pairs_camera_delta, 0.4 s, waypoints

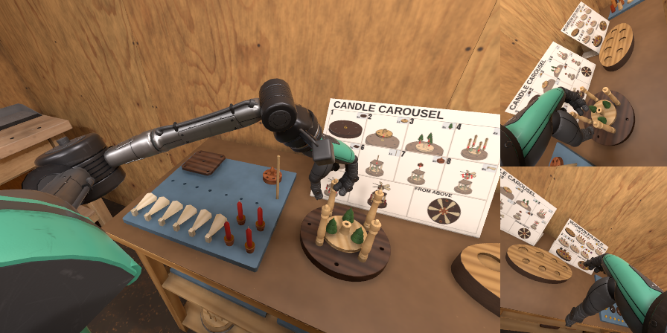R 547 156 41, 20 66 72, 56 -68 47, 96, tips 15 -12 123, 21 106 124, 4 106 125, -13 107 122, -28 104 102. L 159 48 458, 8 79 61, -95 24 -18, 31, tips 15 -24 124, 23 -71 125, 7 -69 125, -10 -41 66, -21 -39 60. Base. Head 36 32. Camera 509, -5 -81 -58

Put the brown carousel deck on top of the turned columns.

R: position x=+0 y=+0 z=+0 | L: position x=+0 y=+0 z=+0 grip=+65 thumb thumb_x=-1 thumb_y=+60 thumb_z=-17 index index_x=-2 index_y=-56 index_z=-16 middle middle_x=-2 middle_y=-60 middle_z=-16 ring ring_x=-7 ring_y=-84 ring_z=+42 little little_x=-9 little_y=-73 little_z=+35 | base forward=+0 left=+0 turn_left=+0.0
